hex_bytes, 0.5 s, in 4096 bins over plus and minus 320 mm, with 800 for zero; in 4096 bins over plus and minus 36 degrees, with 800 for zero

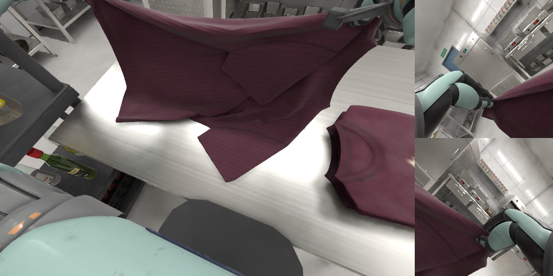R 249 195 321, 16 90 40, 33 -43 84, 0, tips 13 37 102, 17 49 105, 5 48 105. L -314 193 531, 3 87 50, -5 50 -87, 0, tips 12 -33 106, 18 -43 106, 3 -39 106. Base. Head 22 52. Camera 454, -7 89 45, 100 8 0

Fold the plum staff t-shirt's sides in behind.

80080B8087F4807802FFF8008008008008008008008008008047F980A800800800FE9800800800800800800800800800792800800800800
